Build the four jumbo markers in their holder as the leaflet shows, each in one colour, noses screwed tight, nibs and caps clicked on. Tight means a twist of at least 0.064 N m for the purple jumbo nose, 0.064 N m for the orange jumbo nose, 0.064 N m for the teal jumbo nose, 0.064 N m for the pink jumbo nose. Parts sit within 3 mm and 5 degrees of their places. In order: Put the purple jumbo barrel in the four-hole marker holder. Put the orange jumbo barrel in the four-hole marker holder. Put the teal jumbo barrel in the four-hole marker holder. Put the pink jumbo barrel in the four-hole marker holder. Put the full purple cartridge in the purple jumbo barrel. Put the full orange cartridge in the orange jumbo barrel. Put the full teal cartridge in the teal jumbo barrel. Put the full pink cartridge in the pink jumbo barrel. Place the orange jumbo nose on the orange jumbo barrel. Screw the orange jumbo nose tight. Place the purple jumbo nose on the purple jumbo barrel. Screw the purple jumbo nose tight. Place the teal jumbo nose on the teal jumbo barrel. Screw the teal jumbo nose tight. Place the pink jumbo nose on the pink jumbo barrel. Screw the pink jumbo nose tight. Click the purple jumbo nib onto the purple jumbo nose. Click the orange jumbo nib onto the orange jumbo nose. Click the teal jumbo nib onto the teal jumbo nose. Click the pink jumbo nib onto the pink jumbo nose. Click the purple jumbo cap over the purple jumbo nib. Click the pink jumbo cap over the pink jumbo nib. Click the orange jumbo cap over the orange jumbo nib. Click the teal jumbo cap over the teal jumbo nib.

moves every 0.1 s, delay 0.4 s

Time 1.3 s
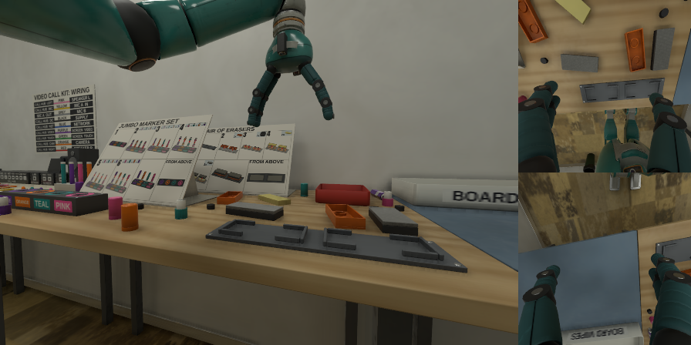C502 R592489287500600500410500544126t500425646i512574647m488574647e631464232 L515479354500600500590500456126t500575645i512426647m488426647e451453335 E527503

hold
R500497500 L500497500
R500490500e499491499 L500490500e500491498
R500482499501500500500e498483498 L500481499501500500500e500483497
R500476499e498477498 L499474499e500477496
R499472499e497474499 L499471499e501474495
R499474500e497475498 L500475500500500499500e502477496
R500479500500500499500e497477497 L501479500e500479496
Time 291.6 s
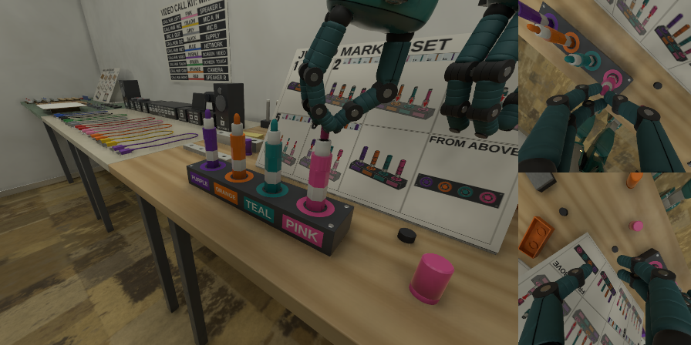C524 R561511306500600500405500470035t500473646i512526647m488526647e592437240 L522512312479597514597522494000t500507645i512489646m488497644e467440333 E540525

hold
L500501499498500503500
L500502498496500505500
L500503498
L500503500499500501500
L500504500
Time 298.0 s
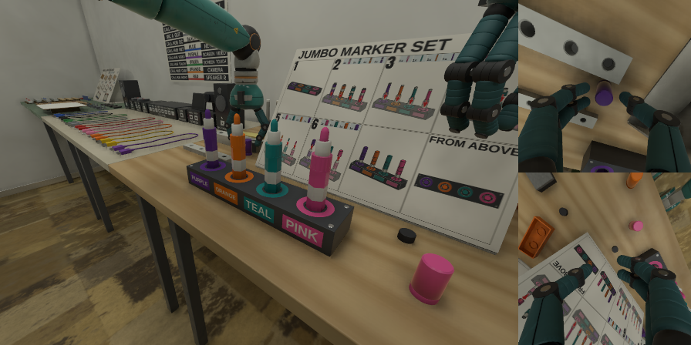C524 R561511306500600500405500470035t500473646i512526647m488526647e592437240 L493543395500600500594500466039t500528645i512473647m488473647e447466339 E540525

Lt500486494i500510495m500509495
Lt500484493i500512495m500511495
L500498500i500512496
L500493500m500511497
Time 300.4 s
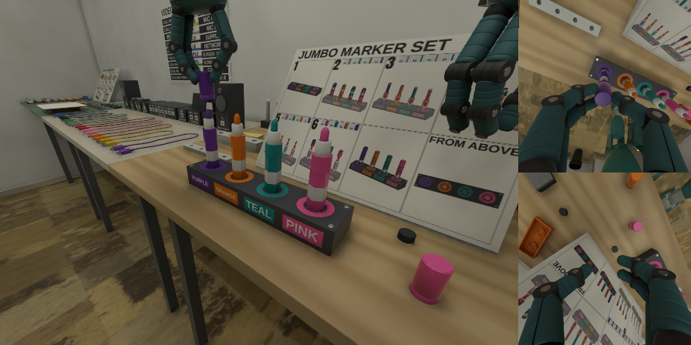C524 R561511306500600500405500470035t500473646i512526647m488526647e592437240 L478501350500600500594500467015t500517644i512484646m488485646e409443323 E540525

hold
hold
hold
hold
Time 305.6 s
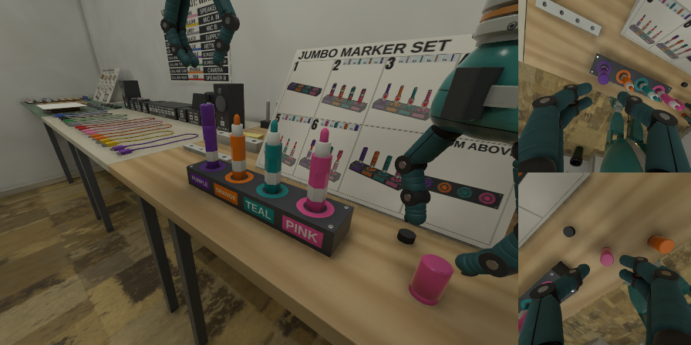C524 R544534289500600500526500404042t500470646i512529647m488529647e596451241 L479494349499600500594500467036t500527645i512474646m488474646e409441323 E540525

hold
hold
R501506500
R502512500
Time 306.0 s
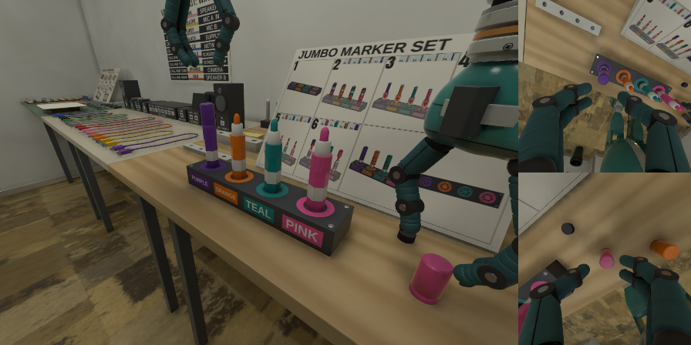C524 R544536289500600500530500405042t500470646i512529647m488529647e595451241 L479494349499600500594501467036t500527646i512474646m488474646e409441323 E540525

R502514500
R501513501
R500509500
R500505500
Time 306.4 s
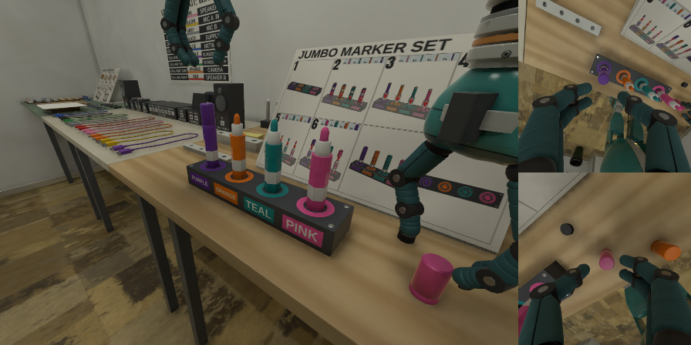C524 R544537289500600500530500405042t500470646i512529647m488529647e596452241 L479494349499600500594500467036t500527646i512474646m488474646e409441323 E540525

R501502500
hold
hold
hold
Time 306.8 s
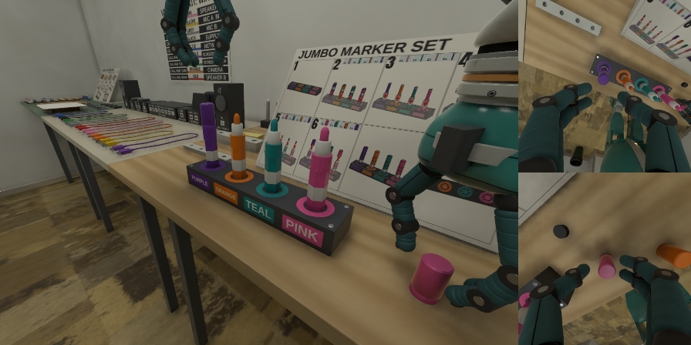C524 R544542289500600500530500405042t500470646i512529647m488529647e595455242 L479494349499600500594501467036t500527646i512474646m488474646e409441323 E540525

hold
Rt500509500i500491500m500491500
Rt500512500i500488500m500487500
Rt500512500i500487500m500487500
Rt500512500i500488500m500488500
Rt500505498i500496498m500496498
Rt500509496i500495497m500492496
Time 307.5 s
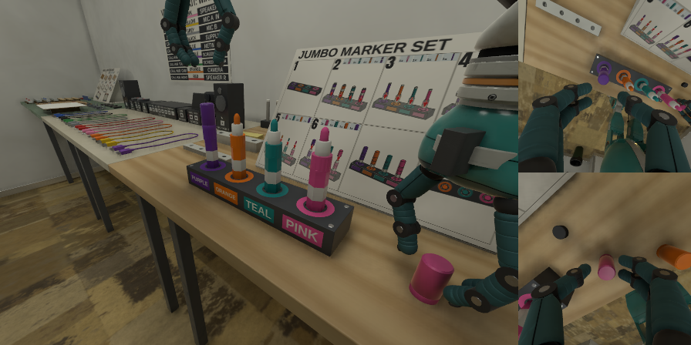C524 R545542289500600500530500405034t500474646i512525647m488525647e596455242 L479494349499600500594501467036t500527646i512474646m488474646e409441323 E540525

Rt500511494i500494496m500490495
hold
R500497500t500512496i500493498m500489496
R500492500t500511496
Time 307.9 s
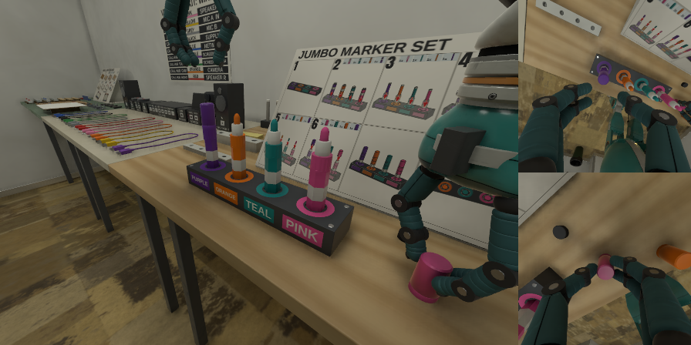C524 R545542289500600500530500405017t500482646i512516647m488517647e596455242 L479494349499600500594501467036t500527646i512474646m488474646e409441323 E540525

R497486499500498500500
R493481497500494500500
R486474498500490500500
R476468500499486500500
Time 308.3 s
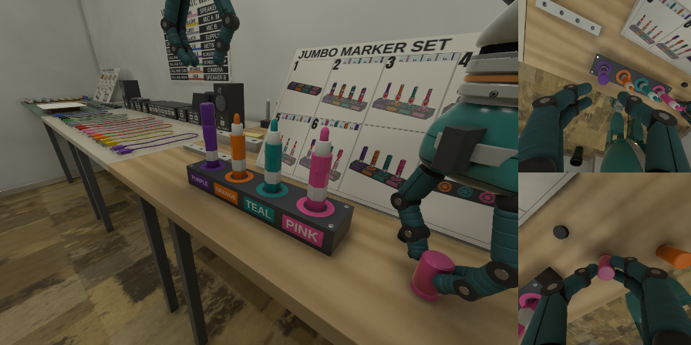C524 R545541289500600500530500405016t500483645i512515646m488517647e596455242 L479494349499600500594501467036t500527646i512474646m488474646e409441323 E540525

R469464503499483500500
R468463507500482500500
R470464512500482500500
R474465517500483500500
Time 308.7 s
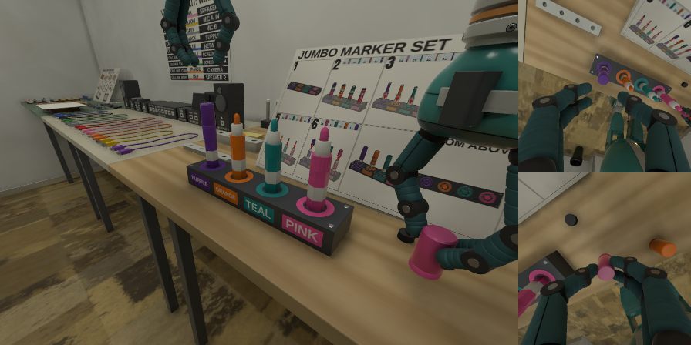C524 R540532288500600500540500408016t500483645i512515646m488517647e595450242 L479494349499600500594501467036t500527646i512474646m488474646e409441323 E540525

R479465523500483501500
R483467528500482501500
R488472532500483500500
R493478536500483500500
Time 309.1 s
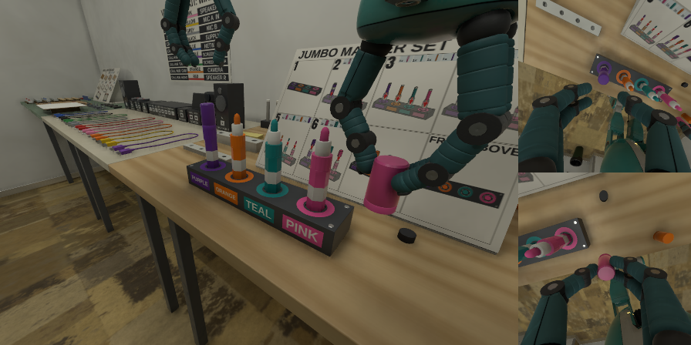C524 R527516292500600500563500423016t500483645i512515646m488517647e586443247 L479494349499600500594501467036t500527646i512474646m488474646e409441323 E540525

R498487532500486500500
R501496523501491500500t500513495i500492497m500487495
R502503513501494500500t500511496i500493498m500488496
R502506506
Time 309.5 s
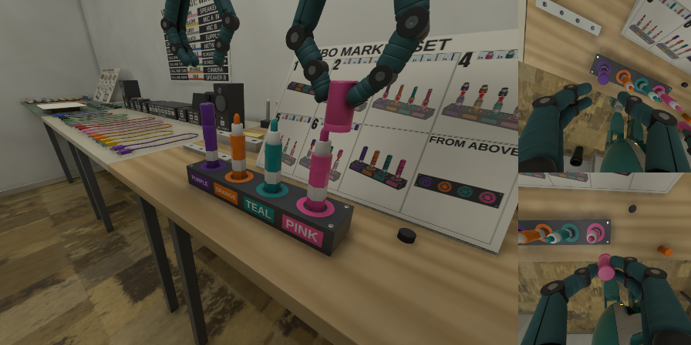C524 R520502305500600499581500442016t500483645i512515646m488517647e575440252 L479494349499600500594501467036t500527646i512474646m488474646e409441323 E540525

R502507502
R501506500
R501504500
hold
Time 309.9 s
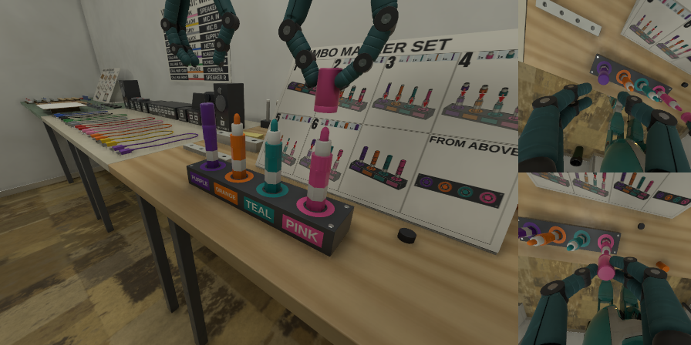C524 R520501314500600499588500453016t500483645i512515646m488517647e568442256 L479494349499600500594501467036t500527646i512474646m488474646e409441323 E540525

R500500500500499500500
hold
hold
hold
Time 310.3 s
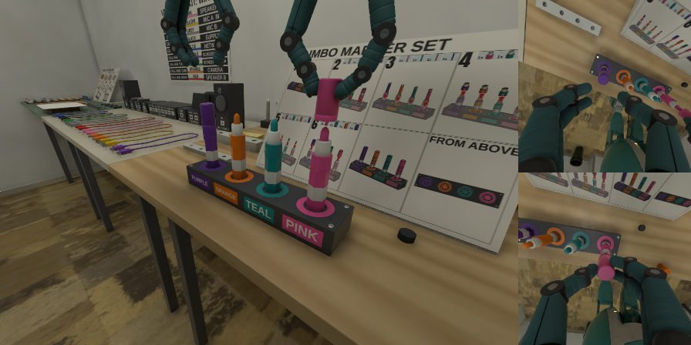C524 R521503314500600500588500453016t500483645i512515646m488517647e568443256 L479494349499600500594501467036t500527646i512474646m488474646e409441323 E540525

R500501500
R500504499500500499500
R500506499
R500506500499500499500
R500505500
R501505499
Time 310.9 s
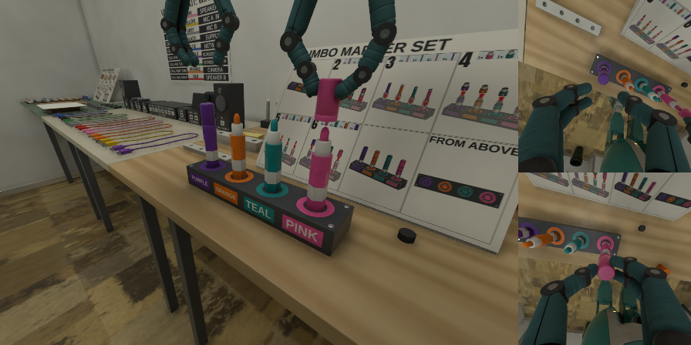C524 R521503314500600500589500454016t500483645i512515646m488517647e568443256 L479494349499600500594501467036t500527646i512474646m488474646e409441323 E540525

R501505499
R501506500
R500506500
R499506500500500499500
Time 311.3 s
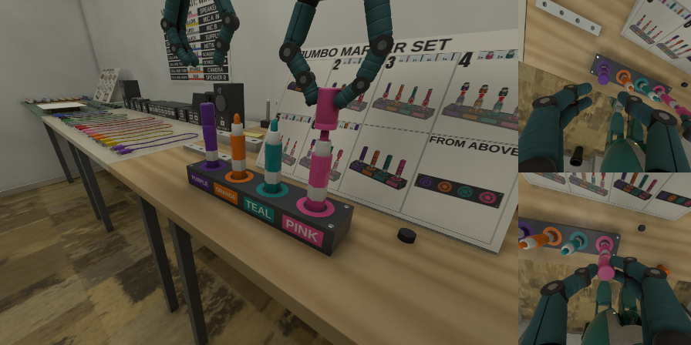C524 R521505314501600499589498454016t500483645i512515646m488517647e568444257 L479494349499600500594501467036t500527646i512474646m488474646e409441323 E540525

R500506500
R500505500
R500505500
R500506500
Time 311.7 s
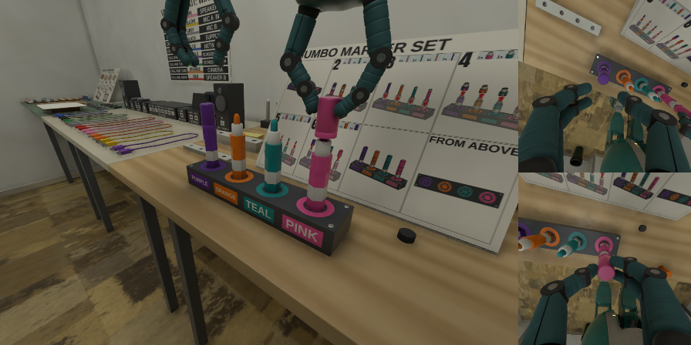C524 R521508313501600499589498454016t500483645i512515646m488517647e568446257 L479494349499600500594501467036t500527646i512474646m488474646e409441323 E540525

R500505500
R500503500
hold
hold
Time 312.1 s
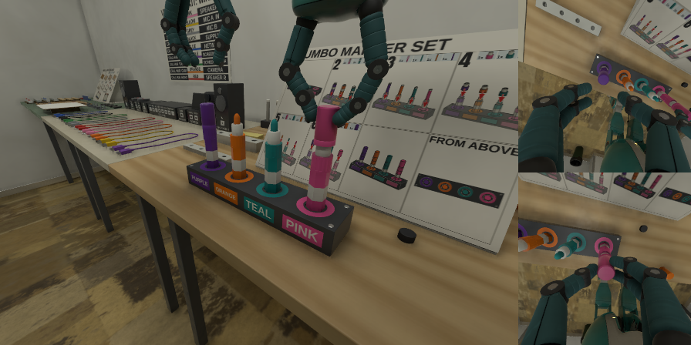C524 R521510313502600499589498454016t500483645i512515646m488517647e568447257 L479494349499600500594501467036t500527646i512474646m488474646e409441323 E540525

hold
Rt500514494i500492497m500487495
R501502500m500486495
R501503500i500491497e500497499
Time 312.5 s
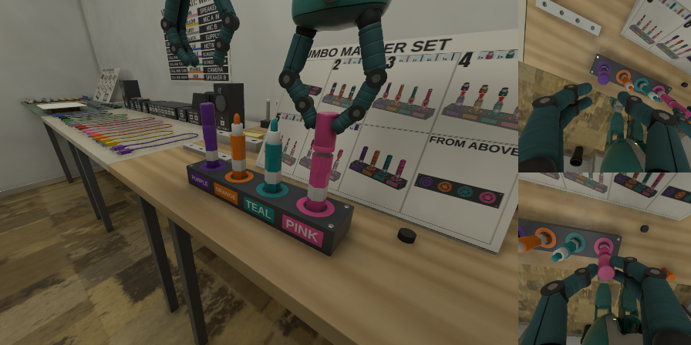C524 R521512313502600499589498454016t500483645i512515646m488517647e568448257 L479494349499600500594501467036t500527646i512474646m488474646e409441323 E540525

R500503500e499498500
R499503500
R499505500
R500504500
R500506500t500516493i500490496m500484494
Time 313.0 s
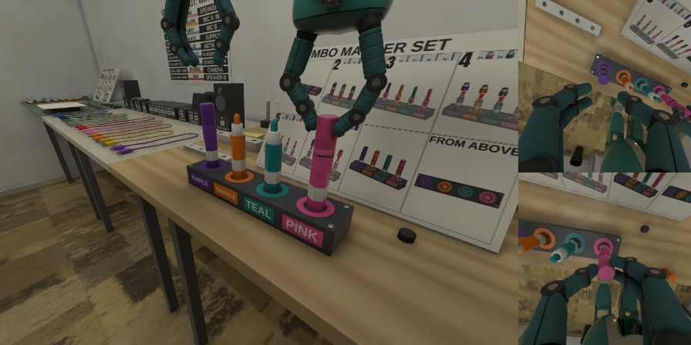C524 R521513313502600499589498454015t500483645i512515646m488517647e568447257 L479494349499600500594501467036t500527646i512474646m488474646e409441323 E540525

Rt500518492i500488496m500483493
Rt500520491i500487495m500481492
hold
hold
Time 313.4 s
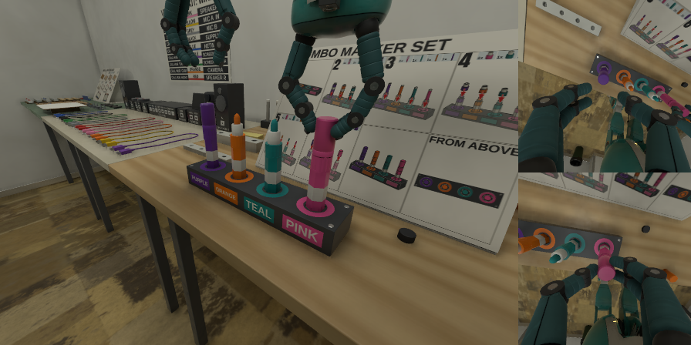C524 R521514314502600499589498454015t500484645i512515646m488517647e568448257 L479494349499600500594501467036t500527646i512474646m488474646e409441323 E540525

hold
Rt500510496i500493498m500490497
R499502500t500501500i500499500m500499500
R499495500t500499500i500501500m500501500
R499487500t500498500i500503500m500503500
R502480497500498500500t500497500i500504500m500503500
R505479493500496501500t500492500i500509500m500508500
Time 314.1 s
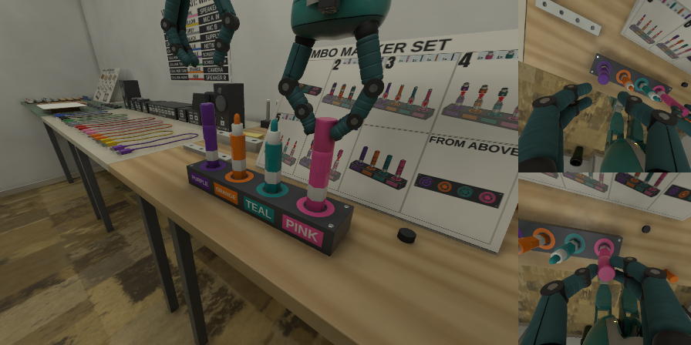C524 R521514314502600499589498454015t500483645i512515646m488517646e568448258 L479494349499600500594501467036t500527646i512474646m488474646e409441323 E540525

R509484487500496501500t500489500i500511500m500510500
R512490479500495500500t500492500m500508500
R520498469500492500500
R526507462499490500500
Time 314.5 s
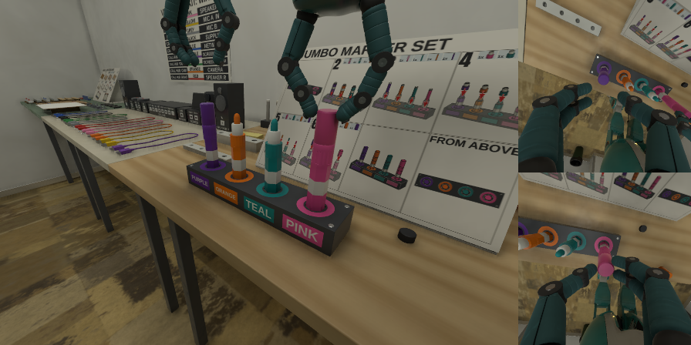C524 R521508313502600499590498456023t500480645i512519646m488520647e568445257 L479494349499600500594500467036t500527646i512474646m488474646e409441323 E540525

R529513459499490501500t500499500
R528516459500490501500
R526519460499489500500
R525522462499489500500e531508472
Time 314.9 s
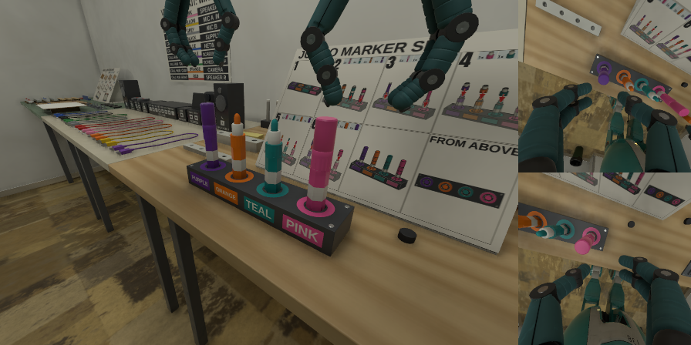C524 R528505302502600500594498465041t500471645i512528646m488529647e578441251 L479494349500600500594500467036t500527646i512474646m488474646e409441323 E540525

R526525463499489501500e530510470
R526527464500489501500e528512469
R524533466500490500500
R520535470499490500500
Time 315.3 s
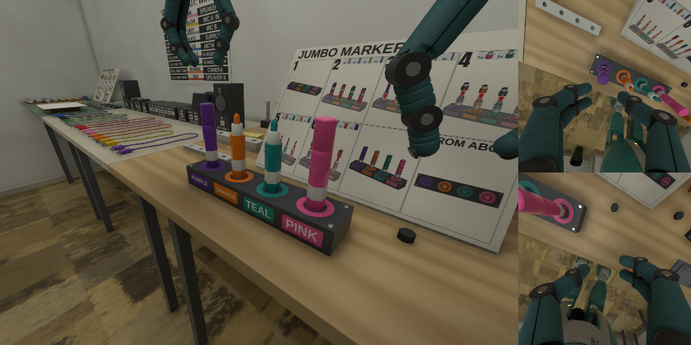C524 R540512284501600500598499481042t500470645i512529646m488529647e596444239 L479494349499600500594500467036t500527646i512474646m488474646e409441323 E540525

R513533479499492500500
R506526489500494500500
R502518496
R501510500500499500500
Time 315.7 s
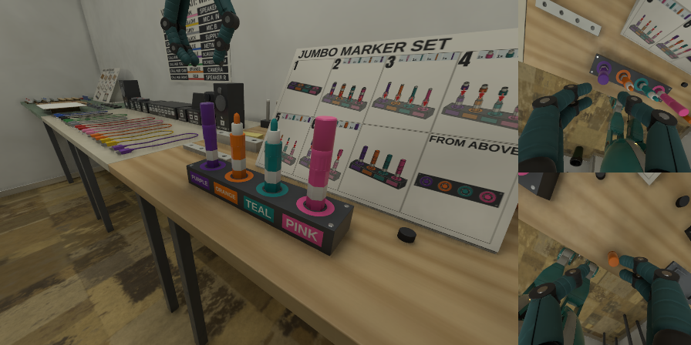C524 R551525269500600500600500497042t500470645i512529646m488529647e608449226 L479493349499600500594500467036t500527646i512474646m488474646e409441323 E540525

R500504501
hold
hold
hold
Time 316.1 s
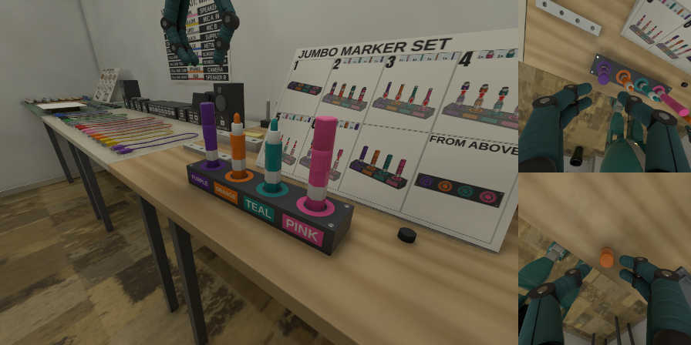C524 R554535264500600500600500504042t500470645i512529646m488529647e612456222 L479493349499600500594500467036t500527646i512474646m488474646e409441323 E540525

hold
R500506501
R501512501
R501513501
R502512501
R501509500
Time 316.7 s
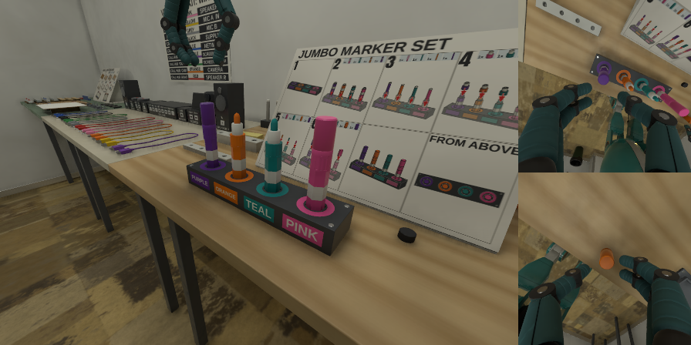C524 R554536264500600500600500504042t500470645i512529646m488529647e612457222 L479493349499600500594501467036t500527646i512474646m488474646e409441323 E540525

R501505500
hold
R500501500
hold
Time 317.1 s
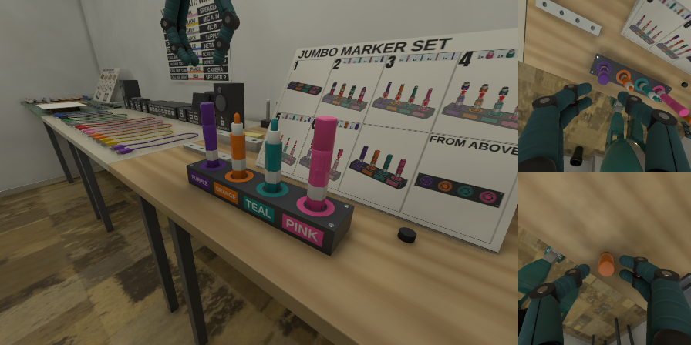C524 R554541265500600500600500504042t500470645i512529646m488529647e612461223 L479493349499600500594501467036t500527646i512474646m488474646e409441323 E540525

hold
hold
Rt500508501i500492501m500491500
Rt500511501i500489501m500488500
Rt500512500i500488500m500487500
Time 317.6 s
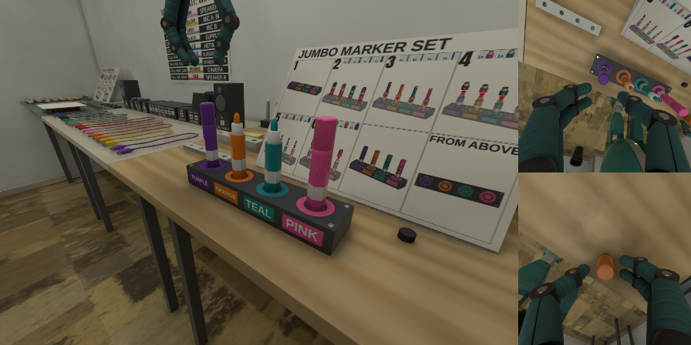C524 R554543265500600500600500504042t500470645i512529646m488529647e612462223 L479493349499600500594501467036t500527646i512474646m488474646e409441323 E540525

Rt500512500i500488500m500488500
Rt500506498i500495499m500496499
Rt500511495i500492496m500492496
Rt500517492i500488494m500488494
Rm500487495
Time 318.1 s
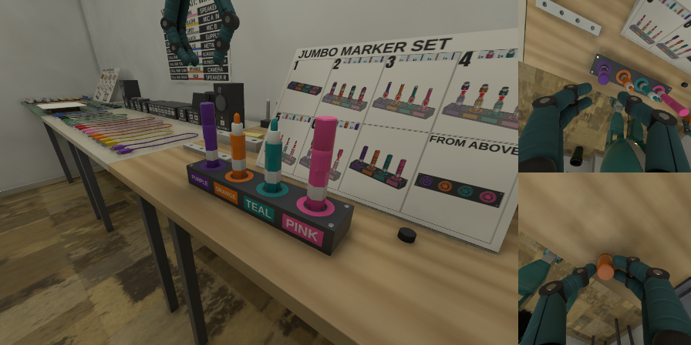C524 R554543265500600500600500504020t500481646i512518647m488518647e612462223 L479493349499600500594501467036t500527646i512474646m488474646e409441323 E540525

R500497500t500517492i500487495m500487495
R500492500t500517493
R500484503e499487499
R501475508t500516493e498481500
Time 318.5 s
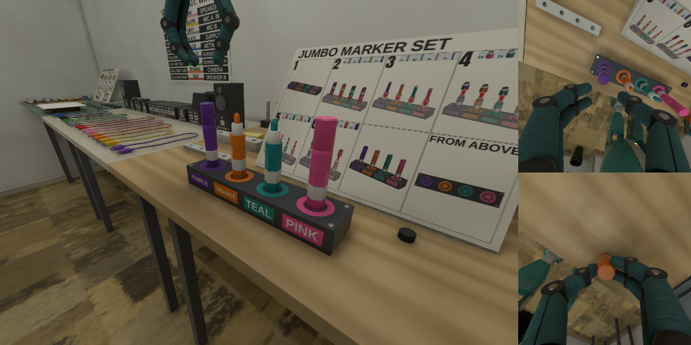C524 R554543265500600500600500504016t500483645i512516646m488516646e612462223 L479493349499600500594501467036t500527646i512474646m488474646e409441323 E540525

R502468515
R504465522
R505462530
R506462534
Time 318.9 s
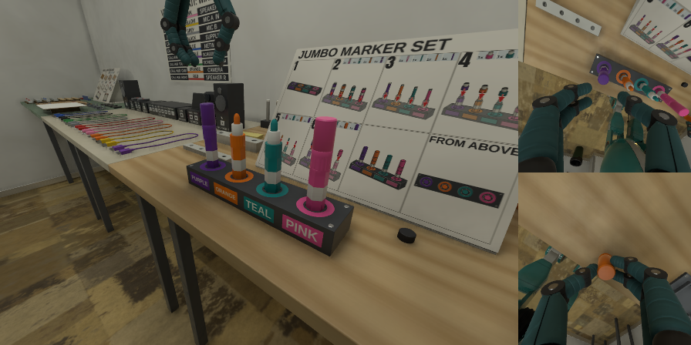C524 R554538266500600500600500504015t500484645i512516646m488516646e612459222 L479494349499600500594501467036t500527646i512474646m488474646e409442323 E540525

R505466533
R504474526
R503483518
R502490512
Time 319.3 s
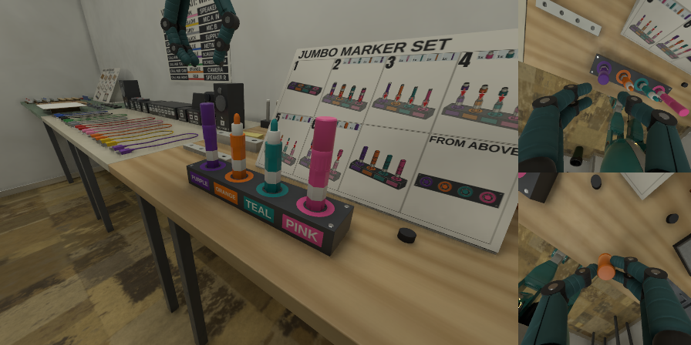C524 R556522277500600500600500504015t500484645i512516646m488516646e609451224 L479494349499600500594501467036t500527646i512474646m488474646e409441323 E540525

R501495508
hold
hold
hold
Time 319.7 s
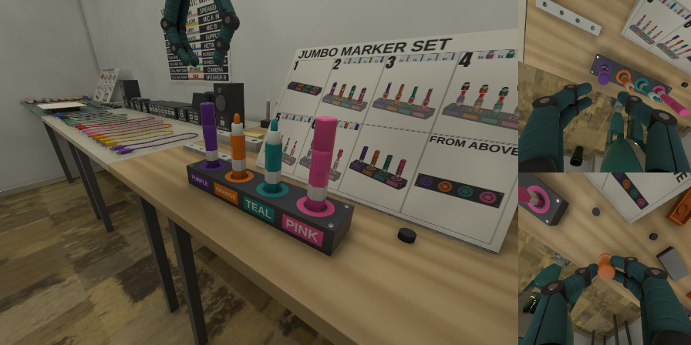C524 R558511287500600499600500504015t500484645i512516646m488516646e605446229 L479494349499600500594501467036t500527646i512474646m488474646e409441323 E540525

R501500500 B502500504
B506501515
B513502531
B520503547
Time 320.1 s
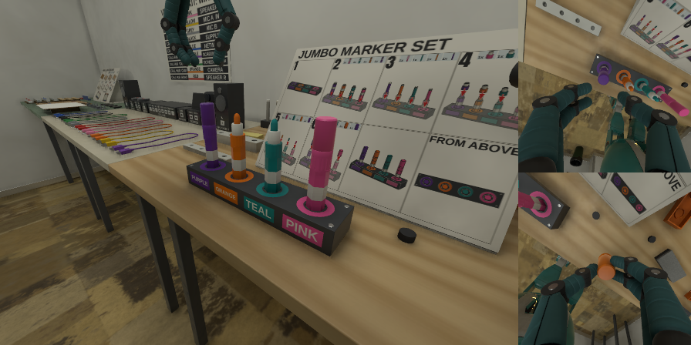C524 R558511288500600500600500504015t500484645i512516646m488516646e604446230 L479494349499600500594501467036t500527646i512474646m488474646e409441323 E540525

B525505559
B528506565
B528505567
B527505566
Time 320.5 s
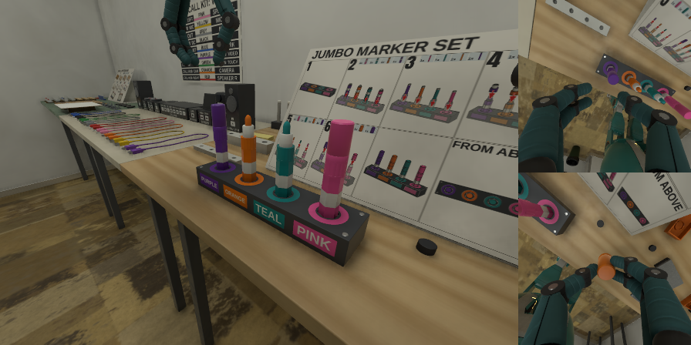C524 R558510288500600500600500504015t500484645i512516646m488516646e604446227 L479493349499600500594501467036t500527646i512474646m488474646e411441324 E540525

B525505561
B521504550
B515503536
B508501520
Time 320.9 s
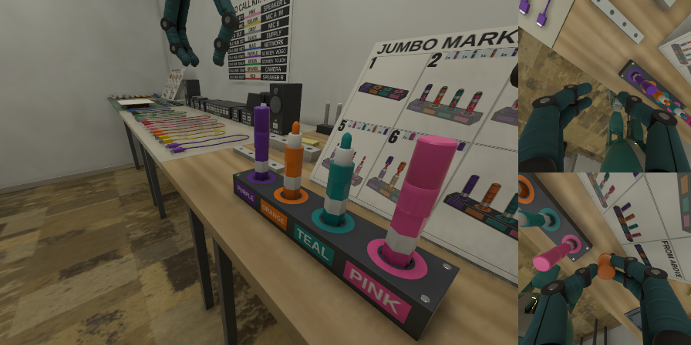C524 R558511288500600500600500504015t500484645i512516646m488516646e604446225 L479494349499600500594500467036t500527646i512474646m488474646e411441323 E540525

hold
hold
hold
hold
